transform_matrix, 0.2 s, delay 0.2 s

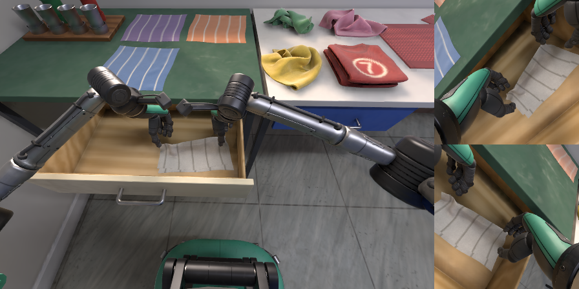R 496 13 716, -22 0 -97, 95 20 -22, 40, tips 15 19 124, 21 74 126, 4 74 125, -13 75 122, -28 77 109. L 482 186 718, -34 0 -94, -92 22 33, 40, tips 15 -20 124, 21 -74 126, 4 -74 125, -13 -75 121, -27 -77 109. Base. Camera 198 3 1152, 52 3 -85, 4 -100 -1
right matrix: -0.196 0.955 -0.223 0.496 0.980 0.200 -0.005 0.013 0.040 -0.219 -0.975 0.716; gripper: 0.040; thumb: 0.015 0.019 0.124; index: 0.021 0.074 0.126; middle: 0.004 0.074 0.125; ring: -0.013 0.075 0.122; little: -0.028 0.077 0.109
left matrix: -0.207 -0.917 -0.341 0.482 -0.976 0.219 0.002 0.186 0.073 0.333 -0.940 0.718; gripper: 0.040; thumb: 0.015 -0.020 0.124; index: 0.021 -0.074 0.126; middle: 0.004 -0.074 0.125; ring: -0.013 -0.075 0.121; little: -0.027 -0.077 0.109
base: 0.000 0.000 0.000

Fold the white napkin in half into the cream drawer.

right matrix: -0.197 0.954 -0.225 0.496 0.980 0.200 -0.006 0.013 0.040 -0.221 -0.974 0.716; index: 0.021 0.074 0.125
left matrix: -0.207 -0.916 -0.342 0.478 -0.975 0.220 0.002 0.186 0.074 0.334 -0.940 0.717; thumb: 0.015 -0.019 0.124; index: 0.021 -0.073 0.126
